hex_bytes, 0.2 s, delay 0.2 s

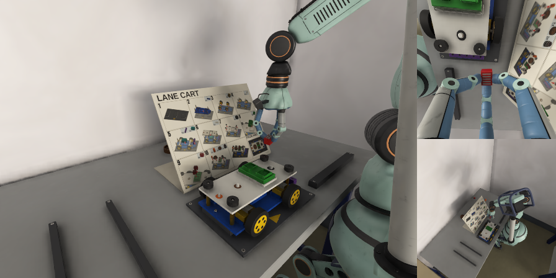R 193 223 594, 1 100 2, -24 -1 97, 12, tips 0 -16 146, 14 9 146, -7 5 143. Base. Camera 360, 0 37 93, 100 0 0

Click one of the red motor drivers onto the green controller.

9C167C800813817855FFF800800800800800800800800800800800800
